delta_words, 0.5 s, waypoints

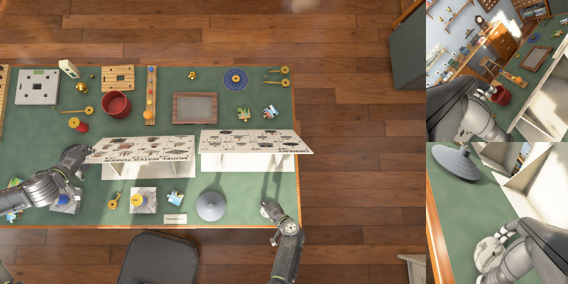R 232 1302 -46, 0 100 0, -54 0 84, 63, tips 13 1 105, 19 77 105, 5 77 105, -8 34 55, -18 32 50. L -418 957 117, 0 100 0, -26 0 -97, 81, tips 13 10 103, 18 -89 104, 3 -90 105, -11 -90 102, -24 -88 86. Base. Camera 2115, 0 98 20, 100 0 0

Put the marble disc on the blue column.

R right 0 ccw 1 close 23t499503500i500495500m500494500r500500500l500500500 L left 1 B500500500
